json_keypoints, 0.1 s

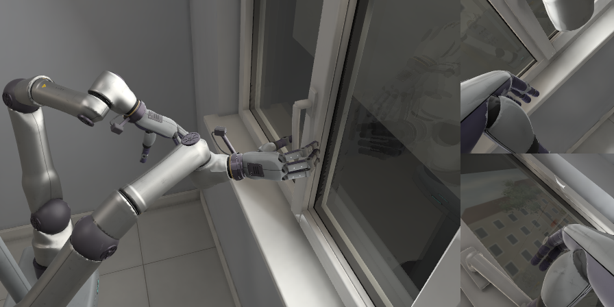R 734 39 1340, 92 38 7, 34 -88 33, 65, tips 18 -2 136, 25 79 138, 5 80 138, -14 80 134. L 394 213 1185, 0 0 -100, -100 0 0, 106, tips 17 12 136, 28 -115 137, 6 -116 138, -18 -116 134. Camera 484 -625 1898, 9 76 -65, 99 -11 0
{"right": {"points": [623.1, -6.4, 1330.9, 719.4, 76.8, 1325.8, 748.1, 1.6, 1353.9], "thumb": [18.1, -2.2, 136.5], "index": [25.0, 79.4, 137.7], "middle": [5.5, 79.8, 137.8], "ring": [-14.4, 80.1, 134.0]}, "left": {"points": [394.3, 213.2, 1305.2, 331.5, 213.1, 1185.2, 457.1, 212.9, 1185.3], "thumb": [16.5, 12.1, 135.8], "index": [28.4, -114.9, 137.3], "middle": [5.5, -115.6, 137.8], "ring": [-17.6, -116.1, 133.8]}}

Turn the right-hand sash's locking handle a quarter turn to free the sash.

{"right": {"points": [624.7, -36.3, 1350.2, 731.6, 20.9, 1350.7, 741.3, -7.6, 1367.1], "thumb": [17.6, 50.9, 128.5], "index": [24.9, 79.6, 137.5], "middle": [5.5, 79.4, 138.0], "ring": [-14.8, 80.0, 134.1]}, "left": {"points": [394.8, 211.8, 1305.6, 332.0, 211.8, 1185.6, 457.6, 211.7, 1185.6]}}
